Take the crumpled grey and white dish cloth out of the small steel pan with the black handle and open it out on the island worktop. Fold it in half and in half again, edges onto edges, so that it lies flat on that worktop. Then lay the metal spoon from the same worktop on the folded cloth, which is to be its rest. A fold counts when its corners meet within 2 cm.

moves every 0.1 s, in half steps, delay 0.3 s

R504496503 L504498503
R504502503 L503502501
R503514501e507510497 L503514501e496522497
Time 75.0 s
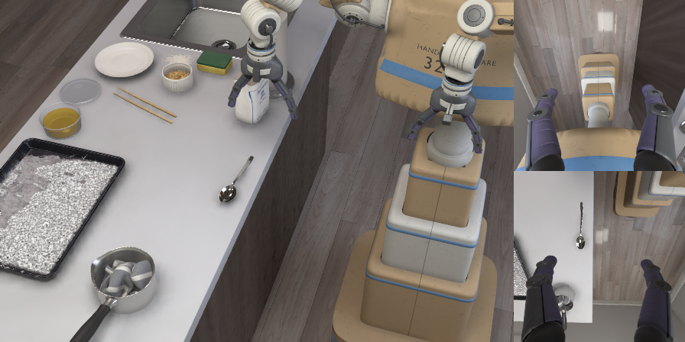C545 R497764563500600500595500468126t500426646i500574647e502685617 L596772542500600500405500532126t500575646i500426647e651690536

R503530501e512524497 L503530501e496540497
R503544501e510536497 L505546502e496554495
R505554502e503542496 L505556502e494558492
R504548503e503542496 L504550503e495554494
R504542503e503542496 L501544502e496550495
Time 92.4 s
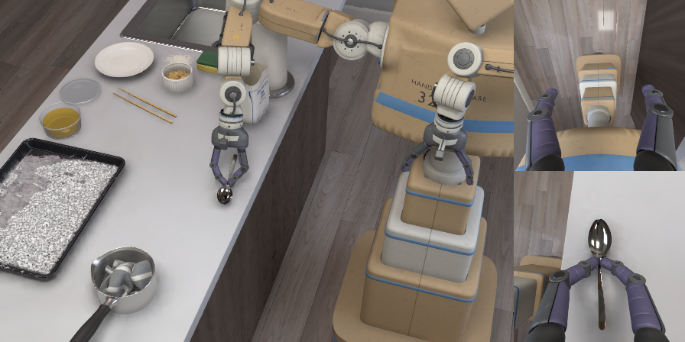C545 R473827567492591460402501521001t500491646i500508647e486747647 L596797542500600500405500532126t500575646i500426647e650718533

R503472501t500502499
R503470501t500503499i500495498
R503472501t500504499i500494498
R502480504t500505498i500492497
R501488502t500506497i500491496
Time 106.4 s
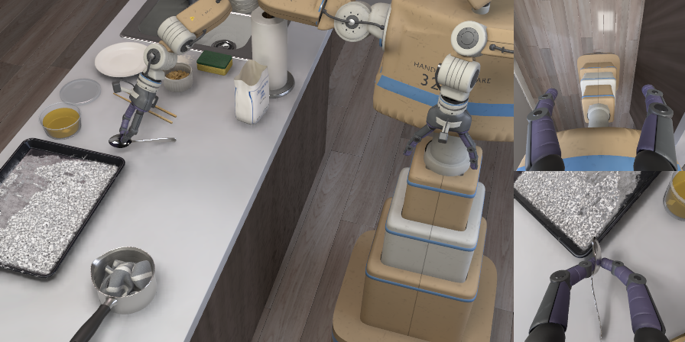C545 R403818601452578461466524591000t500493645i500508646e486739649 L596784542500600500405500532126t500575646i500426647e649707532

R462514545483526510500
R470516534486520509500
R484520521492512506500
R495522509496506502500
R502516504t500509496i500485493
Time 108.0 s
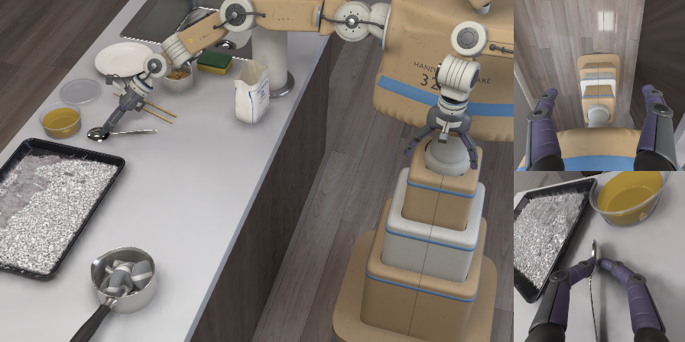C545 R387828617433564463492542590000t500492646i500508646e485753644 L596784542500600500405500532126t500575646i500426647e649707532

hold
Rt500504498i500494497
Rt500501499i500498499
Rt500499500i500501500
Rt500497500i500503500
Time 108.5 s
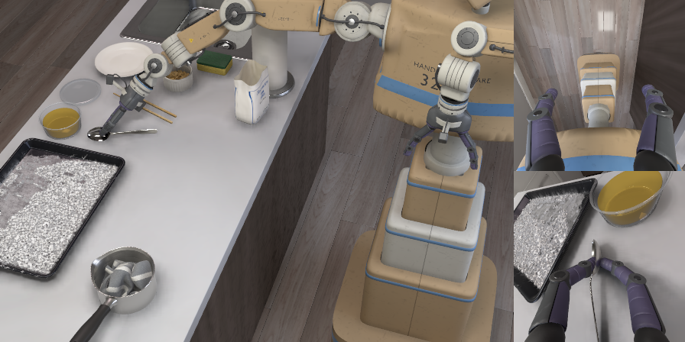C545 R387828617433564463492542590000t500492646i500508646e485753645 L596784542500600500405500532126t500575646i500426647e649707532

Rt500495500i500505500
Rt500488500i500512500
Rt500490500
Ri500507500
hold
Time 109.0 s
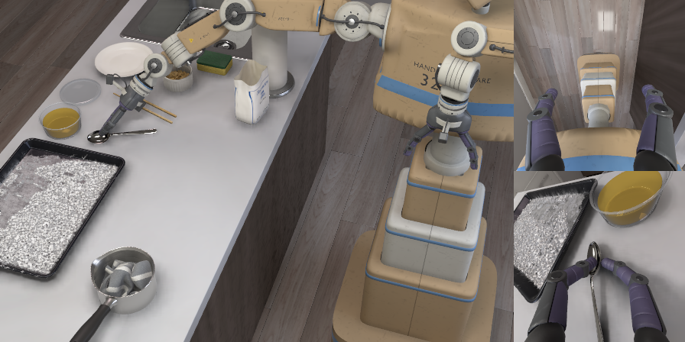C545 R387827617433564463492542590013t500485646i500514646e485753645 L596784542500600500405500532126t500575646i500426647e649707532

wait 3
R505494502503500501500t500487500i500513500
R505494502505500502500t500483500i500517500
R504494505510500502500t500486500i500516500
R503498505513500500500i500514500
R503498507516500501500i500513501
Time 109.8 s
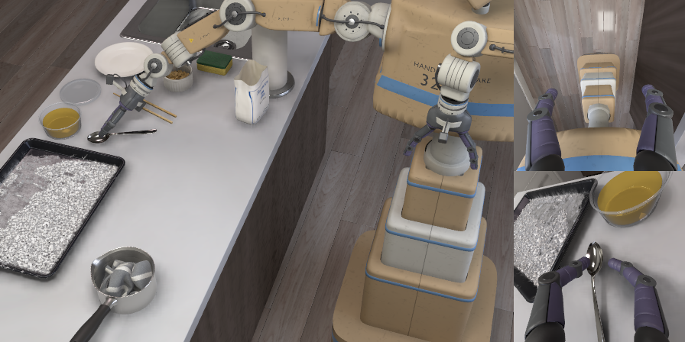C545 R387827618433564464491542590031t500475646i500523646e485753645 L596784542500600500405500532126t500575646i500426647e649707532

R503500507519500502500i500512501
R503498505523500502500i500511501
R504498505525502501500i500510501
R504496500529502501500
R504494498532500502500
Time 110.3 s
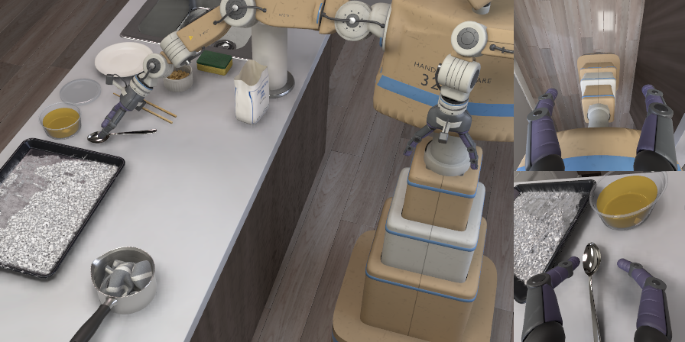C545 R387827619431567473490529595059t500462646i500537646e484750645 L596784542500600500405500532126t500575646i500426647e649707532

R505486497529500504500i500497500
R507478497521500503500i500494500
R511460495512500501500i500493500
R516446492504500500500
R524428486
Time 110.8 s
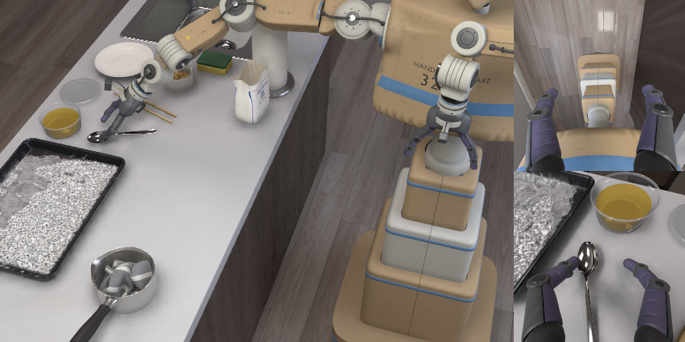C545 R387826619429570491491504599066t500462646i500544647e484750643 L596784542500600500405500532126t500575646i500426647e649707532

R531422481
R527434483
R521452488
R513476494
hold
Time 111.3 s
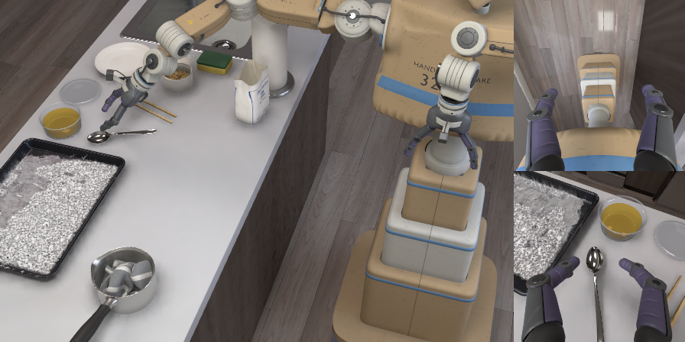C545 R392811615429570493490500600060t500462646i500538647e486741649 L596784542500600500405500532126t500575646i500426647e649707532

hold
hold
hold
hold
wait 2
R504498503
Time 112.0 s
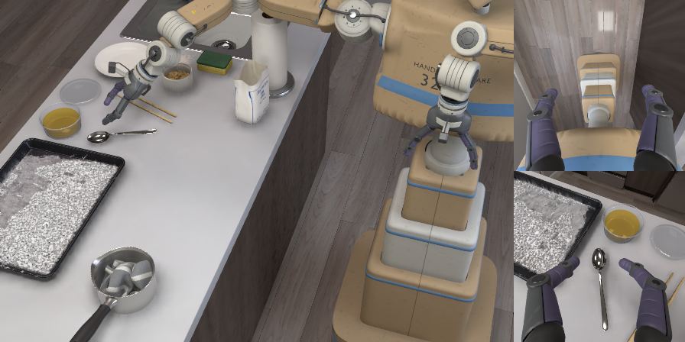C545 R394807614429571493491500600060t500462646i500538647e487740650 L596784542500600500405500532126t500575646i500426647e649707532

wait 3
R507488488500498500500t500505500i500495500
R514480469501494502500
R524468444499490503500t500505500i500495500
R530456424498488505500t500501500i500499500
R536448408498486505500t500508499i500487498
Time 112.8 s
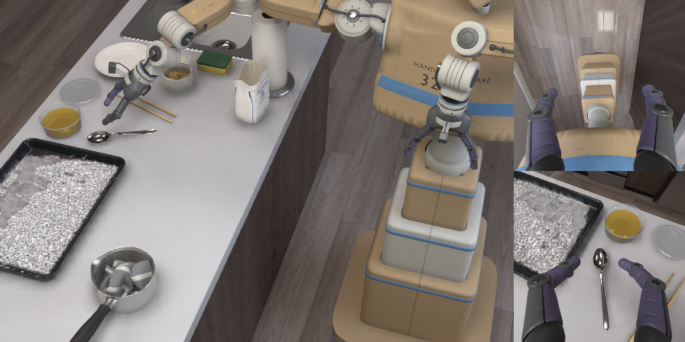C545 R394806611429570492489500599054t500465646i500535647e487740650 L596784542500600500405500532126t500575646i500426647e649707532

R537446402500484504500t500502500i500497500
R537446400499482503500t500509498i500487497
R536446403497484504500t500498501i500503501
R537446402498484505500
R538446404498484505500i500506501
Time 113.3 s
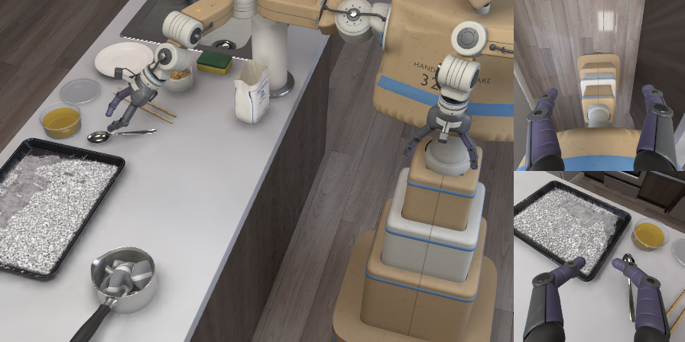C545 R402794588429568482476500597039t500472645i500527646e485743645 L596784542500600500405500532126t500575646i500426647e649707532

R537446402498482505500e489520435
R538444400498482505500
R537446402498482505500
R540450403498482505500
R540448403496482506500
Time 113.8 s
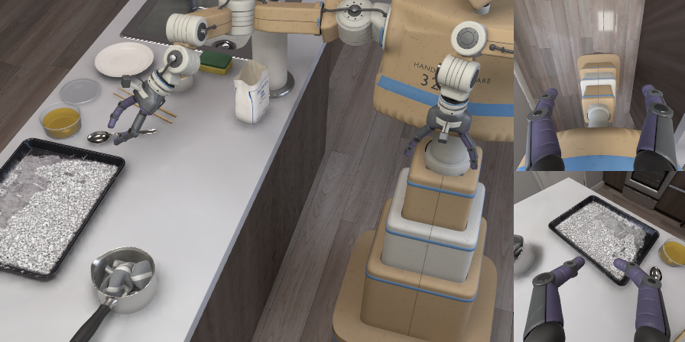C545 R411781562429564470461500592044t500469646i500530647e482749631 L596784542500600500405500532126t500575646i500426647e649707532

R542446402496482506500
R540448403496482506500
R541450405496482506500
R541450405494482505500
R542448402494480505500e517468443
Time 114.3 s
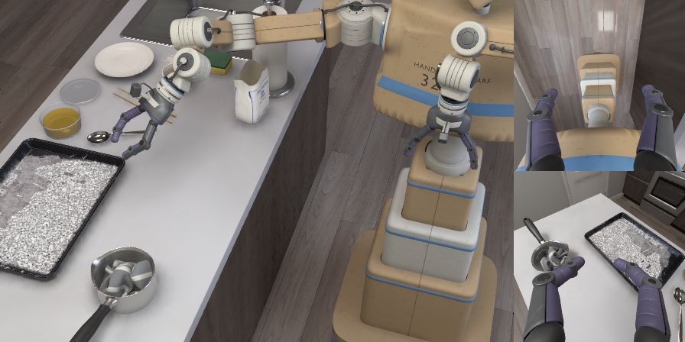C545 R421769536432560458447500585045t500469646i500530646e482748612 L596784542500600500405500532126t500575646i500426647e649707532

R538450408496482506500e520452448
R536450414496484506500e523448451
R529462435495486504500e519464462
R520474459497490504500e515476475
R512486483e509488487
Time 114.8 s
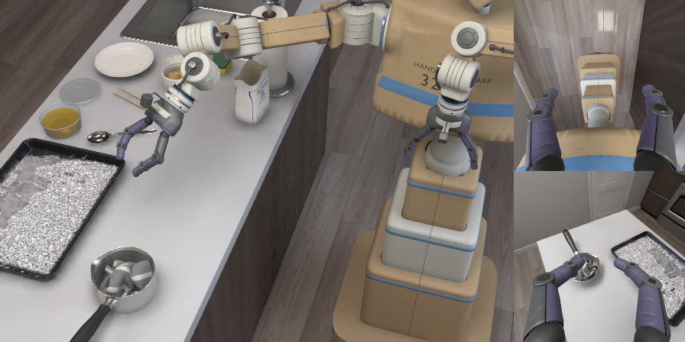C545 R430757511437556446434500576045t500469646i500530646e487739598 L596784542500600500405500532126t500575646i500426647e649707532

hold
hold
R504498503
hold
hold
R504502503e501506497 L504504503e496508502
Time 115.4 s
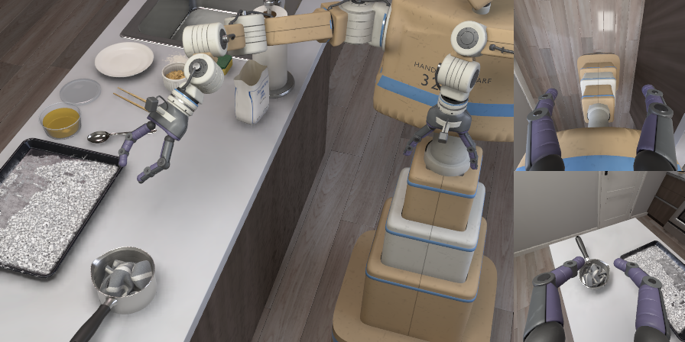C545 R432754505439554442431500573045t500469646i500530646e489735595 L596784542500600500405500532126t500575646i500426647e649707532

R504514503e501514497 L504514503e496520500
R504526503e501526497 L504526503e496532500
R505534502e501536497 L503536501e497542499
R505544502e499546498 L504546500e496550497
R504552503e497550499 L504554500e495554494
R504548503e497546499 L504548503e496550495
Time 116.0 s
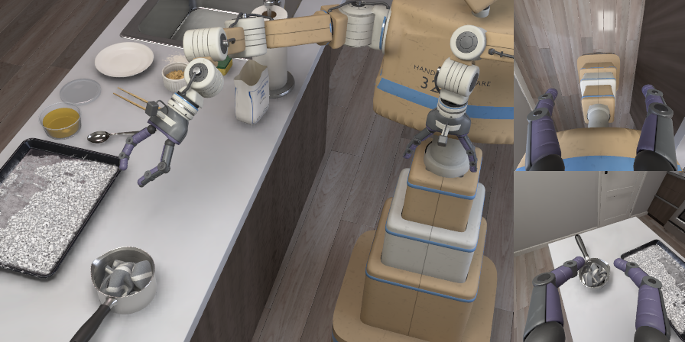C545 R432758505439555442431500573045t500469646i500530646e488740595 L596789542500600500405500532126t500575646i500426647e649713532

R504544503e499544498 L504546503e495548498
R504538503e500542496 L504540503e496546500
R504540503e500546496 L504542503e495548498
R505536502e501544493 L504538503e495544498
R504536503e501542493 L503538501e497544499
